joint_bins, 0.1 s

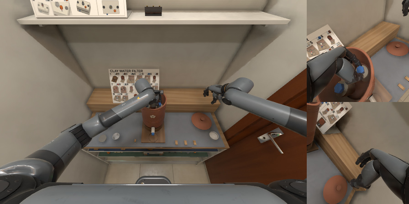R joints 24 84 -43 110 56 -40 28, 586 -375 366, 5 -10 -99, 96 27 2, 52, tips 17 12 124, 27 81 125, 6 81 124, -13 41 66. L joints 39 26 -50 99 36 -71 54, 568 -37 336, -22 -24 -95, -96 25 15, 9, tips 15 -26 123, 25 -61 126, 6 -44 64, -13 -42 57. Torso joints 924. Base. Head 0 50. Camera 127 0 875, 64 0 -77, 0 -100 0

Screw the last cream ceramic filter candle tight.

128 128 128 128 128 128 128 139 128 128 128 128 128 128 128 128 128 128 128 128 130 130 128 126 138 131 113 0 129 128 128 128 128 128 128 126 128 128 127 127 128 128 128 128 128 128
